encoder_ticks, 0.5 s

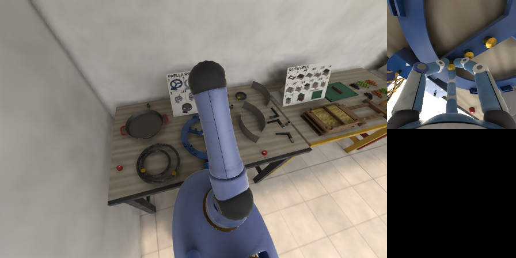R joints -9 40 -27 132 57 20 -2, 378 -91 43, 0 0 -100, 41 -91 0, 11, tips 0 -14 146, 11 7 146, -11 7 147. Torso joints 592. Base. Camera 11 132 807, 57 -15 -81, -25 -97 0
1945,2501,1735,3550,2697,2280,2026,11,0,-14,146,11,7,146,-11,7,147,592,0,0,2048

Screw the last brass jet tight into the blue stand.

1828,2552,1600,3551,2832,2370,2636,0,0,-1,139,-5,-3,136,4,-5,137,592,0,0,2048
